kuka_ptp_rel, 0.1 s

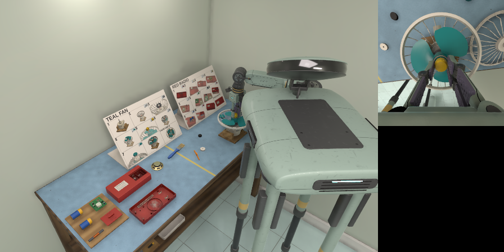R joints 47 110 -79 114 -68 91 31, 641 104 160, 0 0 -100, 62 -79 0, 28. Torso joints 619. Base. Camera -704 413 1043, 81 -2 -58, -3 -100 0

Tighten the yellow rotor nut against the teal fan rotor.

PTP_REL {A1 -0.08, A2 -0.29, A3 0.18, A4 -0.04, A5 -0.14, A6 0.32, A7 11.89}
GRIP(20.4)
